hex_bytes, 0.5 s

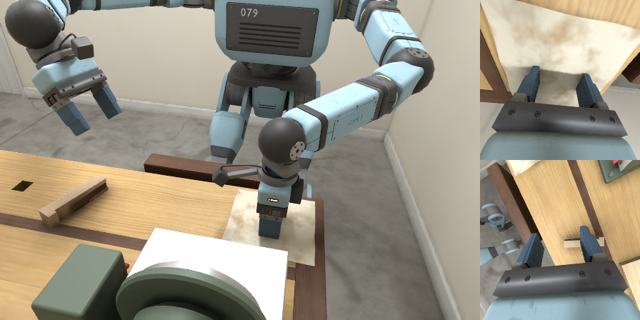R -248 270 513, 49 84 -24, -44 0 -90, 64. L 78 438 445, 0 100 0, 21 0 98, 64. Camera 1322, 2 57 82, 100 -4 0

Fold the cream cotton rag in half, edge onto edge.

7FE8048028008008005287ED80082B80880080063C
